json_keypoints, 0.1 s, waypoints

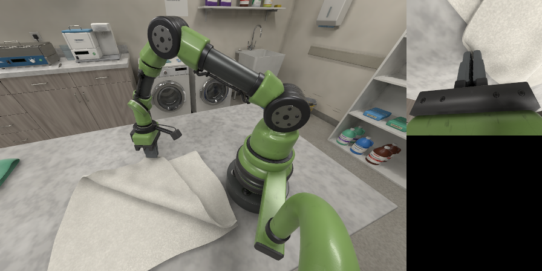R 350 56 45, -3 8 -100, -40 91 9, 3. Camera 36 303 417, 33 -70 -63, -91 -42 0
{"arm": {"points": [353.2, 45.9, 164.8, 354.7, 45.4, 44.3, 345.4, 66.4, 46.3]}}

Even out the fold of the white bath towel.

{"arm": {"points": [357.8, 56.2, 193.7, 358.9, 55.4, 73.2, 349.7, 76.1, 75.1]}}
